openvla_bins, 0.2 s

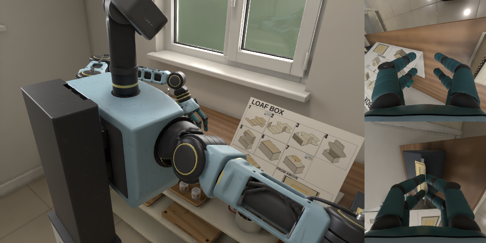R 551 293 808, 51 20 83, -38 92 1, 0, tips 19 -5 130, 19 4 130, -19 4 130, -19 -6 130. L 65 36 1123, 39 91 16, -57 11 82, 34, tips 18 25 131, 19 -25 131, -19 -25 132, -19 26 131. Base. Camera 718, 2 -87 -48

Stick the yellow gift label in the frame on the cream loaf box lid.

131 117 123 128 128 128 1 128 128 128 128 128 128 128 128 128 128 128 128 129 128 128 128 128 128 78 128 128 128 128 128 128 128 128 128 128 128 128 128 128 128
